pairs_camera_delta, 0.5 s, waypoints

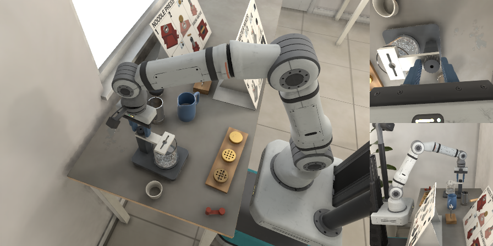R -141 23 768, -1 58 82, -89 -37 25, 38. Base. Camera 794, 1 -57 -82

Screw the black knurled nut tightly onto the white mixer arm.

position x=+0 y=+0 z=+0 rotation rx=+0.8 ry=-36.8 rz=-52.3 | base forward=+0 left=+0 turn_left=+0.0
